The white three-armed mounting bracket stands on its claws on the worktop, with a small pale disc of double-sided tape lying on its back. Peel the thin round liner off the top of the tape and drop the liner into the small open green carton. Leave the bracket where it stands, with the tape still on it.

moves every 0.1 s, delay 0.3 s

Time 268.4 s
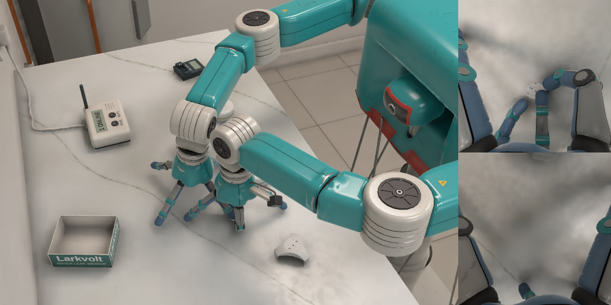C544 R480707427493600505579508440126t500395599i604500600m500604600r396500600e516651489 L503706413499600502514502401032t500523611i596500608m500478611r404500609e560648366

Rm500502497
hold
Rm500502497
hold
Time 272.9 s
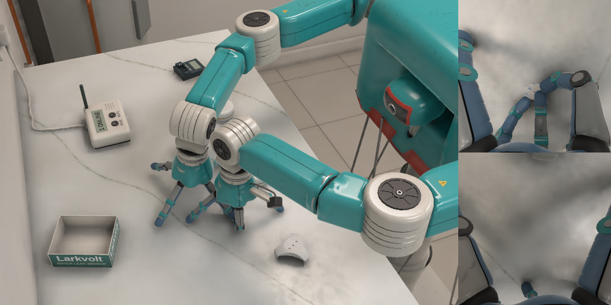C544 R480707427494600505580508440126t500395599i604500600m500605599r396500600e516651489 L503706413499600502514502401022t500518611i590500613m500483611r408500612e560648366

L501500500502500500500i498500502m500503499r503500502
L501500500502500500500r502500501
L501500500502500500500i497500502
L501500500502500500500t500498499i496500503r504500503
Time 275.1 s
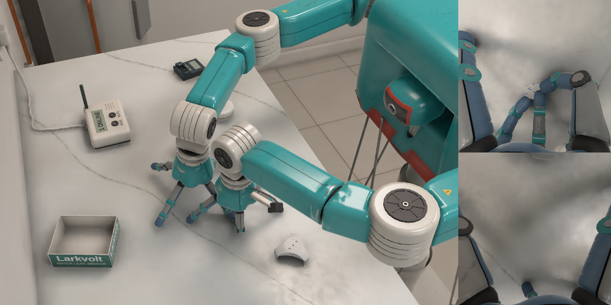C544 R480707427493600505580508440126t500395599i604500600m500605599r396500600e516651489 L503706413499599510513510401022t500518611i589500614m500483611r409500613e561650362

R500503501502500503500
hold
hold
hold
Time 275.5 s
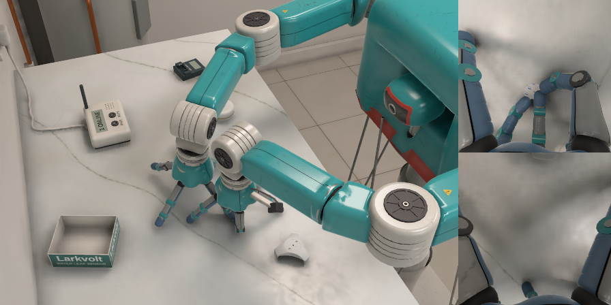C544 R480707427493600505580508440126t500395599i604500600m500605599r396500600e516651489 L503706413499599510513510401021t500518610i589500614m500484611r409500613e561650362

hold
hold
Rm500501498 Lt500497499i496500503m500506497
Lr505500504
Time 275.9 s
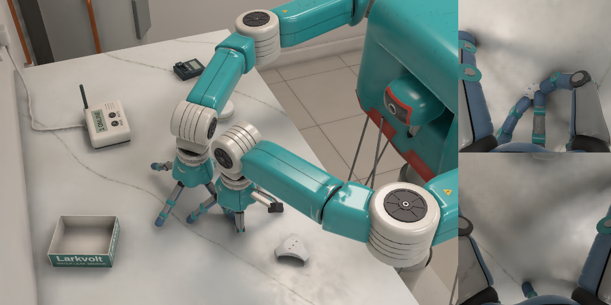C544 R480707427493600505580509440126t500395599i604500600m500605599r396500600e516651489 L503706413499599510513510401021t500518610i589500614m500484611r409500613e561650362

hold
Lr504500503
Li497500502r502500502
hold
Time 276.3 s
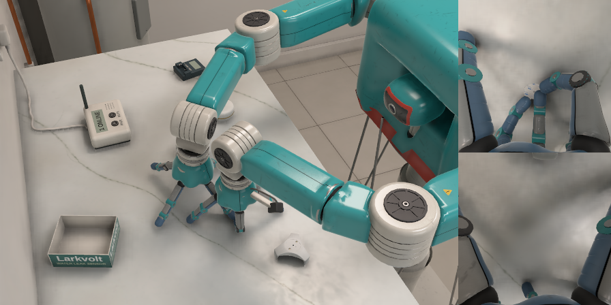C544 R480708427493600505580509440126t500395599i604500600m500605598r396500600e516651489 L503706413499599510513510401021t500518611i589500614m500484611r409500613e561650362

hold
L500501501501500500500
L500501500502500501500i496500503r503500502
L500501500503500501500i495500503
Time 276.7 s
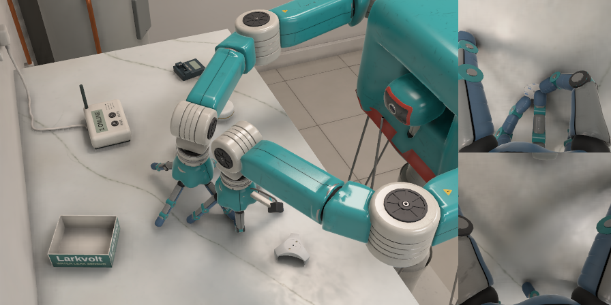C544 R480708427493600505580509440126t500395599i604500600m500605598r396500600e516651489 L503706413499599510513511401021t500518611i589500615m500484611r409500613e561650362

Lm500505497r503500502
Rm500501499 L500501500502500500500i497500502m500504497
L500501500503500500500i495500503r501500501
L500501500503500500500
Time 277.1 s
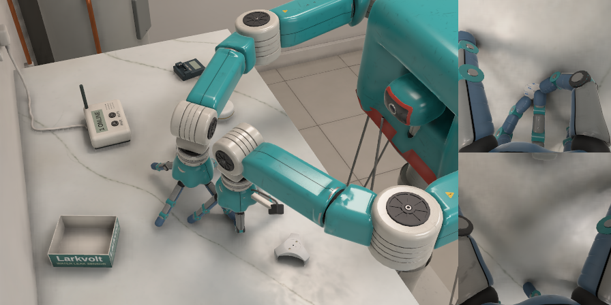C544 R480708427493600505580509440126t500395599i604500600m500605598r396500600e516651489 L503706413498599513513513402020t500518611i589500615m500484611r411500614e562650361

Rm500501499 L500501500502500500500i496500503
L500501500502500500500i496500503m500503499
L500501500503500500500r501500500
L500501501503500500500i498500501m500501500
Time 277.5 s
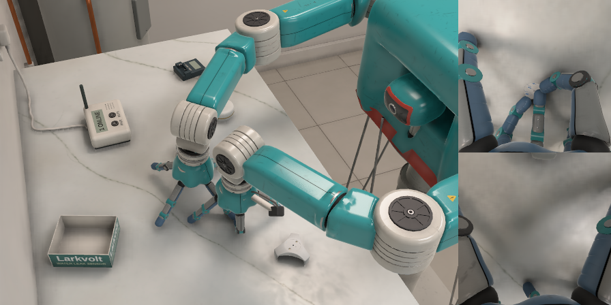C544 R480707427493600505580508440126t500395599i604500600m500605599r396500600e516651489 L503706413497599516513517402020t500518611i587500615m500485610r410500614e562651360

L501501501502500500500i499500500
L501501500502500500500m500501500
Rm500501498 L501501501503500500500i497500502r499500499
hold
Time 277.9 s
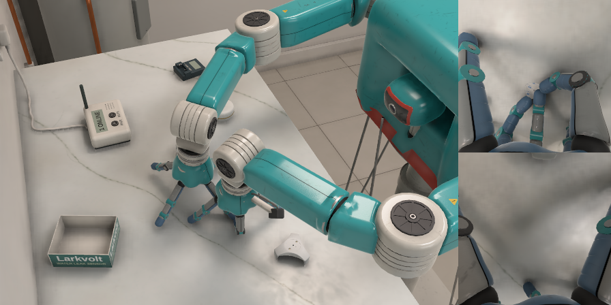C544 R480707427493600504580508440126t500395599i604500600m500605599r396500600e516651489 L503705413497598520513520403018t500517611i587500616m500486610r411500615e563652359

hold
hold
Lm500501501
Li498500501m500502499
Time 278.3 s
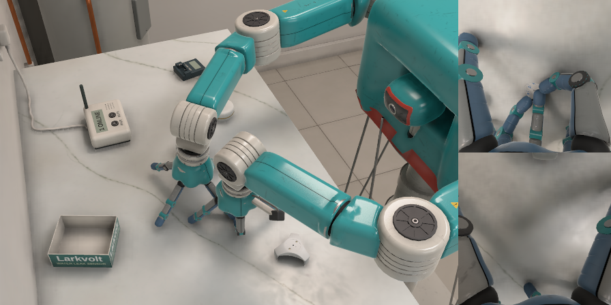C544 R480708427493600505580508440126t500395599i604500600m500605598r396500600e516651489 L503705413497597522513523404018t500517611i587500616m500486610r412500615e564652358

hold
Lt500497499m500502499
Rm500500499
hold
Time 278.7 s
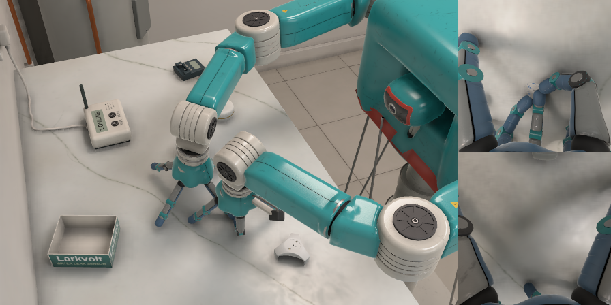C544 R480708427493600505580508440126t500395599i604500600m500605598r396500600e516651489 L503705413497597522513523403016t500517611i587500616m500487610r412500615e564652358

Lt500500499i501500499m500498501r498500499
L500500501t500503500i506500496m500493501r495500496
L500499501t500506501i507500495m500489502
L501498501499500500500t500506501i508500494
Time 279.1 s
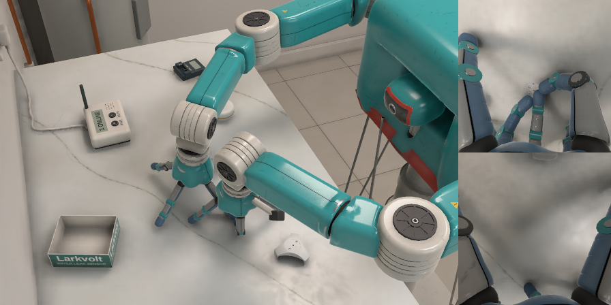C544 R480708427493600505580508440126t500395599i604500600m500605598r396500600e516651489 L503705413497597522513522403015t500516611i587500616m500488609r412500615e564652358

L501498500496500499500t500506501r496500497
L500499500493500499500t500505501
L500499501491500499500t500504501
Rm500499500 L500499501491500499500i501500499r497500497
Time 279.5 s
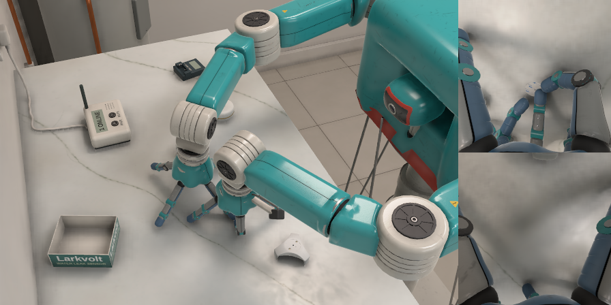C544 R480708427493600505580508440126t500395599i604500600m500605598r396500600e516651489 L503705413497598521513521403028t500521610i594500610m500479611r409500613e563652358

L501499501491500498500t500501501r497500497
L500499501491500498500t500499500
L500499501t500498500
hold
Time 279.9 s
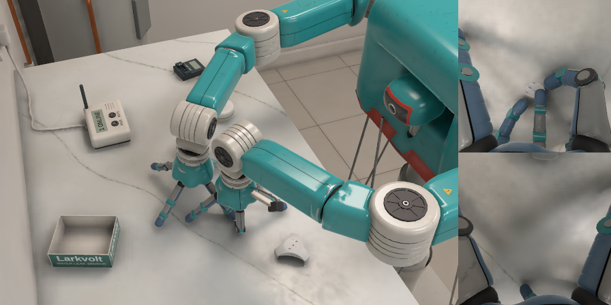C544 R480708427493600505580508440126t500395599i604500600m500605598r396500600e516651489 L503706413499600509514509401034t500525611i596500609m500477611r406500611e561650362

hold
hold
hold
hold
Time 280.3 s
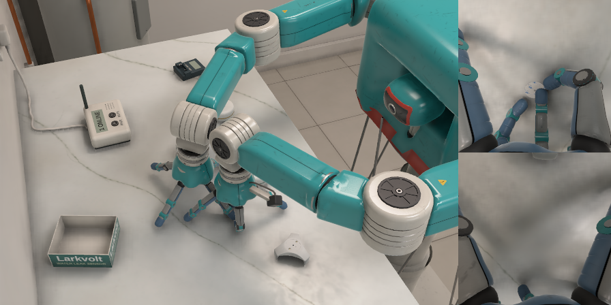C544 R480708427493600505580509440126t500395599i604500600m500605598r396500600e516651489 L503706413500600502514502401033t500523611i596500608m500477611r404500608e560648366

L501500499
hold
Rm500499501 L501501499
hold
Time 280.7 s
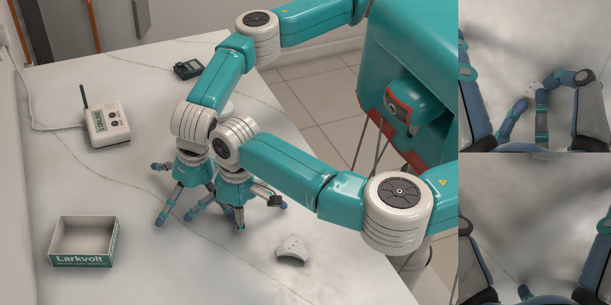C544 R480708427493600505580509440126t500395599i604500600m500605598r396500600e516651489 L503706413500600502514502401032t500523611i596500608m500477611r404500608e560648366

L500500500
L500501500
hold
L501500500
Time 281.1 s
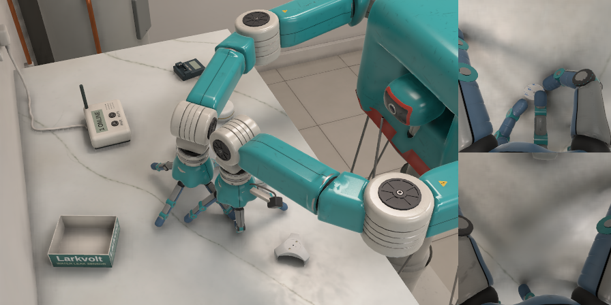C544 R480708427493600505580509440126t500395599i604500600m500605598r396500600e516651489 L503706413500600502514502401032t500523611i596500608m500477611r404500608e560648365

hold
hold
hold
hold
Lt500496501m500505500
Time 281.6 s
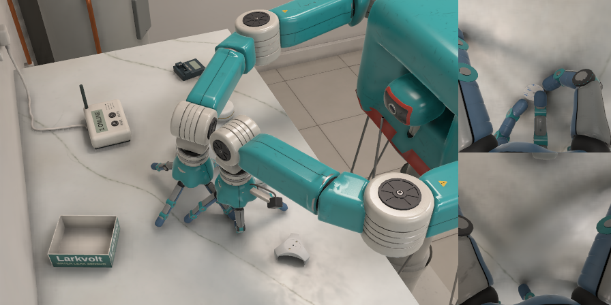C544 R480708427493600505580508440126t500395599i604500600m500605598r396500600e516651489 L503706413500600502514502401032t500522611i596500608m500477611r404500608e560648365

hold
Rm500499502 Lm500505500
L500499501t500497500m500505500
L500499501500500500500t500497500m500501500
Lt500497500
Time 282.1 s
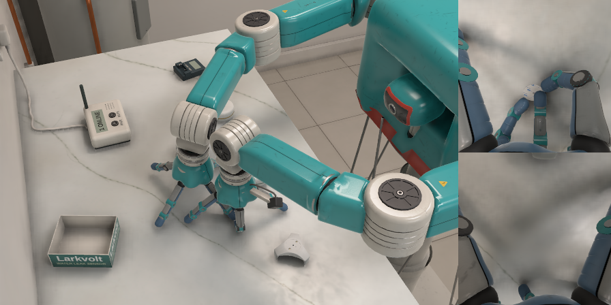C544 R480708427493600505580508440126t500395599i604500600m500605598r396500600e516651489 L503706412500600502514502401025t500519611i596500608m500481611r404500608e560648365

Lt500500499m500503499
Lt500500499i496500503m500504498r503500503
Li495500504m500505498r504500504
Lt500499499i495500504r505500504
Li496500503
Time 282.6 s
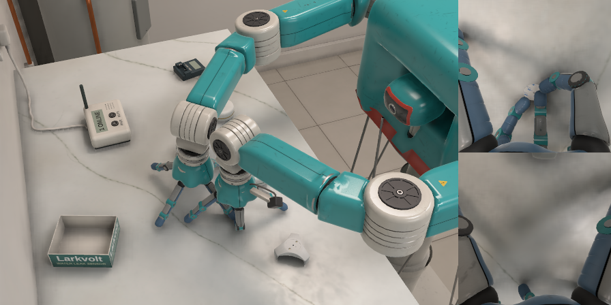C544 R480708427493600505580508440126t500395599i604500600m500605599r396500600e516651489 L503706413500600502514502401022t500517611i596500608m500482611r404500608e560648366

Li496500503
Li496500503r505500504
hold
Rm500499501 Lr505500504
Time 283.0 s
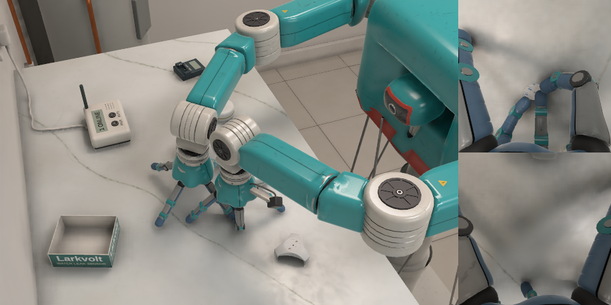C544 R480708427493600505580508440126t500395599i604500600m500605599r396500600e516651489 L503706413500600502514502401022t500518611i591500612m500483611r407500611e560648366

hold
L500499500501500500500m500503498r504500503
L501499499t500499500
L501499499502500500500i498500502r503500502
Li498500501
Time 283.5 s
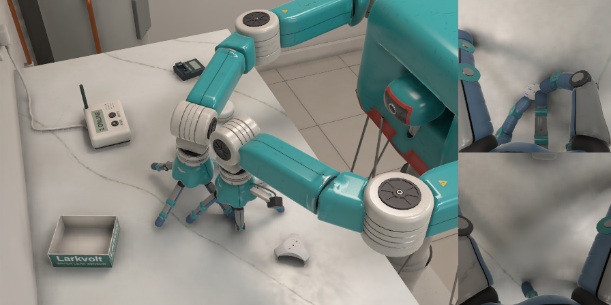C544 R480708427493600505580508440126t500395599i604500600m500605598r396500600e516651489 L503706413500600502514502401022t500518611i590500613m500483611r408500612e560648366

L500500499502500500500
Li499500500
L501499500502500500500
L501499500502500500500
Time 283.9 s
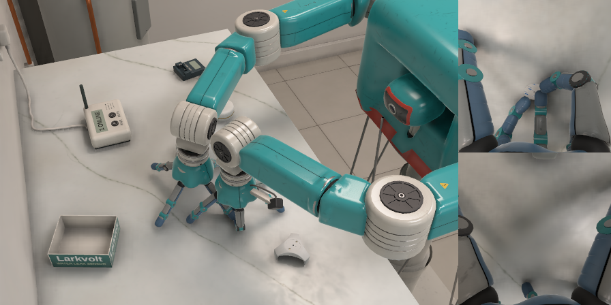C544 R480708427493600505579508440126t500395599i604500600m500605598r396500600e516651489 L503706413500600504514504401022t500518611i590500614m500483611r408500612e560649364

L501499500502500500500m500503499
Rm500498502 L501499500502500500500
hold
hold
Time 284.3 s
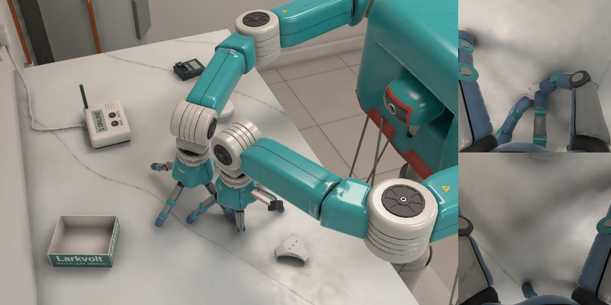C544 R480708427493600505580508440126t500395599i604500600m500605598r396500600e516651489 L503706413499600507513507401021t500518611i590500613m500483611r408500612e561649363

hold
hold
hold
Lt500498499m500504497
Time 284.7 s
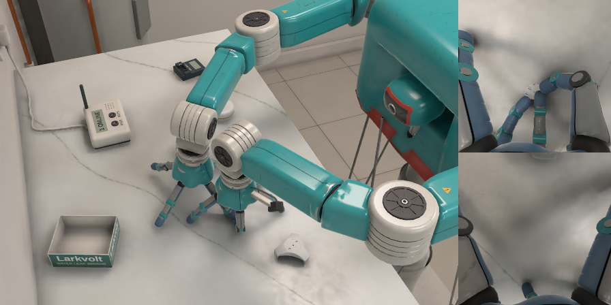C544 R480708427493600505580509440126t500395599i604500600m500605598r396500600e516651489 L503706413499600509513509401021t500518611i590500613m500484612r408500612e561649363

Lt500496498i499500501m500508495r504500503
Lt500494497i497500502m500511493r505500504
Rm500498503 L500500500t500496498i495500503m500508495
Li494500504
Lt500495498m500509495r505500504
Lt500495497m500509494
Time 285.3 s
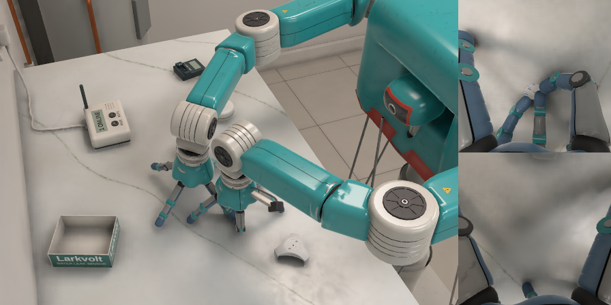C544 R480708427493600505580509440126t500395599i604500600m500605598r396500600e516651489 L503706413499600509513509401020t500517611i589500614m500484612r408500612e561649363

Lt500494496i494500504m500510493
hold
Lt500493496m500511493r506500504
hold
